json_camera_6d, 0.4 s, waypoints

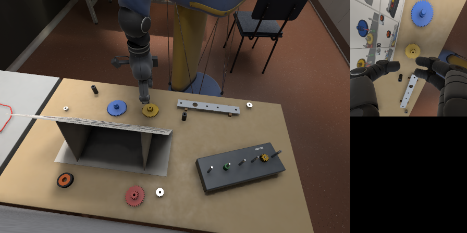R -107 -92 637, -4 53 84, -10 -84 53, 32, tips 0 -30 159, 15 24 160, -15 24 160. Base. Camera 1472, 4 -53 -85
{"arm": {"position": [-0.107, -0.092, 0.637], "rotation": [-0.994, 0.063, -0.087, -0.100, -0.843, 0.528], "gripper": 0.032, "thumb": [0.000, -0.030, 0.159], "index": [0.015, 0.024, 0.160], "middle": [-0.015, 0.024, 0.160]}, "base": [0.000, 0.000, 0.000]}

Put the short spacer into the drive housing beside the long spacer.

{"arm": {"position": [-0.262, -0.111, 0.652], "rotation": [-0.998, 0.021, -0.065, -0.052, -0.842, 0.536], "gripper": 0.028, "thumb": [0.000, -0.026, 0.158], "index": [0.015, 0.025, 0.160], "middle": [-0.015, 0.025, 0.160]}, "base": [0.000, 0.000, 0.000]}
